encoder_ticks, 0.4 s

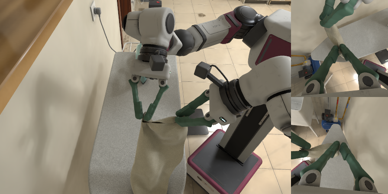R joints 82 29 49 -134 91 -21, 666 -127 1257, 58 40 -71, 57 -82 0, 2. L joints 87 9 51 -137 94 -20, 598 -65 1244, 39 -56 -74, -81 -59 2, 2. Torso joints 790. Camera 858 89 1642, -45 -49 -75, -74 68 0
2982,2382,2610,523,3088,1807,2,3033,2148,2631,489,3120,1822,2,790

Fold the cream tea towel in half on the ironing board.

2875,2464,2795,620,3154,1854,0,3023,2093,2663,493,3153,1872,0,790
